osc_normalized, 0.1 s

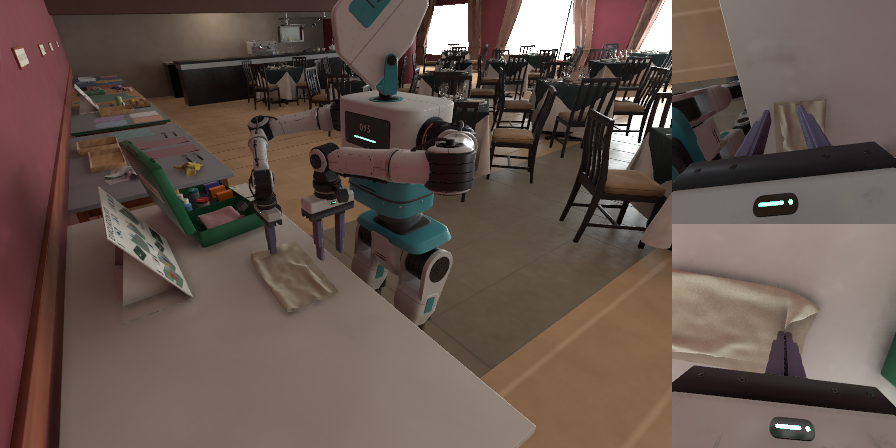R 405 -193 831, 0 0 -100, -6 -100 0, 2. L 377 134 977, 0 0 -100, 100 -1 0, 50. Base. Camera 820 818 1500, -49 -73 -48, -82 58 -3

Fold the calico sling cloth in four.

[0.002, 0.003, -0.015, -0.001, -0.001, -0.006, 1.00, 0.000, 0.000, 0.000, 0.000, 0.000, 0.000, 0.22, 0.000, 0.000, 0.000]
